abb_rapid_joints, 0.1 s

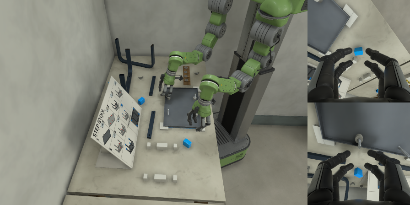R joints -26 -1 35 82 125 127 77, 524 -32 919, 29 -5 -96, 17 98 0, 40, tips 18 -27 147, 18 29 147, -18 22 146, -18 -22 146. L joints 18 -14 62 74 59 -147 -34, 493 329 983, 17 5 -98, -25 97 1, 31, tips 18 23 146, 18 -24 146, -18 -24 146, -18 23 147. Torso joints 759. Base. Camera 927 926 1874, -23 -67 -71, -93 36 -4
T_ROB_R: MoveAbsJ [-25.6,-1.2,35.3,82.1,124.6,127.4,77.0], vmax, fine, tool0;
T_ROB_R: g_MoveTo 40.4;
T_ROB_R: Set_thumb [18.4,-27.3,147.0];
T_ROB_R: Set_index [18.4,29.1,146.8];
T_ROB_R: Set_middle [-18.4,22.3,145.6];
T_ROB_R: Set_ring [-18.4,-21.8,145.7];
T_ROB_L: MoveAbsJ [17.7,-13.9,62.1,74.4,59.2,-146.5,-34.3], vmax, fine, tool0;
T_ROB_L: g_MoveTo 31.1;
T_ROB_L: Set_thumb [18.2,23.5,146.4];
T_ROB_L: Set_index [18.4,-23.7,146.3];
T_ROB_L: Set_middle [-18.4,-23.6,146.5];
T_ROB_L: Set_ring [-18.4,23.4,146.6];
Set_torso [758.8];
Set_base [0.0,0.0,0.0];

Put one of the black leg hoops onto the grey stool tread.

T_ROB_R: MoveAbsJ [-21.5,1.8,36.7,77.5,130.6,127.7,58.8], vmax, fine, tool0;
T_ROB_R: g_MoveTo 57.6;
T_ROB_R: Set_thumb [18.4,-36.1,146.9];
T_ROB_R: Set_index [18.4,37.1,146.8];
T_ROB_R: Set_middle [-18.4,35.4,146.7];
T_ROB_R: Set_ring [-18.4,-35.8,146.7];
T_ROB_L: MoveAbsJ [10.5,-16.6,70.8,67.7,61.8,-150.9,-21.9], vmax, fine, tool0;
T_ROB_L: g_MoveTo 31.6;
T_ROB_L: Set_thumb [18.2,23.7,146.5];
T_ROB_L: Set_index [18.4,-24.2,146.0];
T_ROB_L: Set_middle [-18.4,-23.9,146.6];
T_ROB_L: Set_ring [-18.4,23.7,146.7];
Set_base [0.1,0.0,0.0];
